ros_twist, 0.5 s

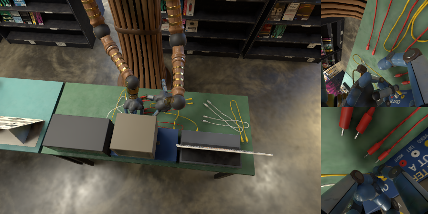R 674 87 840, 56 1 -83, 83 2 56, 0, tips 0 16 156, 10 -2 179, 0 -24 111, -11 -2 179. L 549 215 917, -36 -53 -77, 4 81 -58, 25, tips 0 23 162, 146 0 158, 0 -22 163, -146 0 158. Base. Camera 1104 346 2061, -41 -7 -91, -11 99 -3

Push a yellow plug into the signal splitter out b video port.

right_twist: {linear: {x: -0.013, y: -0.004, z: 0.002}, angular: {x: 0.00, y: 0.00, z: 0.00}}
right_gripper: {position: 0.000}
right_thumb: {thumb_x: 0.000, thumb_y: 0.000, thumb_z: 0.000}
right_index: {index_x: 0.000, index_y: 0.000, index_z: 0.000}
right_middle: {middle_x: 0.000, middle_y: 0.000, middle_z: 0.000}
right_ring: {ring_x: 0.000, ring_y: 0.000, ring_z: 0.000}
left_twist: {linear: {x: 0.000, y: 0.000, z: 0.000}, angular: {x: 0.00, y: 0.00, z: 0.00}}
left_gripper: {position: 0.025}
left_thumb: {thumb_x: 0.000, thumb_y: 0.000, thumb_z: 0.000}
left_index: {index_x: 0.000, index_y: 0.000, index_z: 0.000}
left_middle: {middle_x: 0.000, middle_y: 0.000, middle_z: 0.000}
left_ring: {ring_x: 0.000, ring_y: 0.000, ring_z: 0.000}
cmd_vel: {linear: {x: 0.000, y: 0.000}, angular: {z: 0.000}}
